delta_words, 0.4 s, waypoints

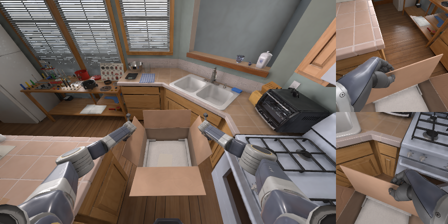R 279 728 560, -28 84 46, 95 31 2, 0, tips 15 49 122, 21 63 124, 4 63 125, -13 63 121, -28 84 109. L -291 728 553, 27 84 47, 95 -31 1, 8, tips 16 -52 121, 21 -84 128, 5 -66 124, -13 -78 121, -28 -81 110. Base. Head 0 41. Camera 1705, 0 66 75, 100 0 0

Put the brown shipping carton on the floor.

R down 18 away 7 tipaway 0t501517491i499490497m500494498r500498500l500501500 L down 18 away 6 tipaway 0 close 8t502491495i500499500m500512495r500500500l500500500 B500500500 E500500
